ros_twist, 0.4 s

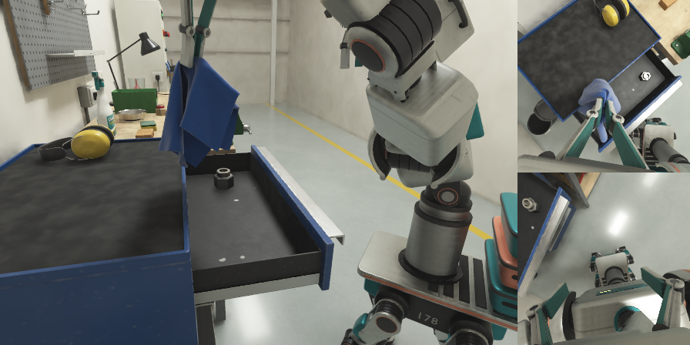R 360 44 1200, -6 0 -100, 0 -100 0, 144. L 497 613 1236, 28 -3 -96, -12 -99 -1, 8. Camera 80 1063 1248, 48 -80 -37, -85 -52 1

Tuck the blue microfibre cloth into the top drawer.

right_twist: {linear: {x: 0.000, y: 0.000, z: 0.000}, angular: {x: 0.00, y: 0.00, z: 0.00}}
right_gripper: {position: 0.144}
left_twist: {linear: {x: -0.078, y: -0.065, z: -0.025}, angular: {x: 0.04, y: 0.15, z: -0.43}}
left_gripper: {position: 0.005}
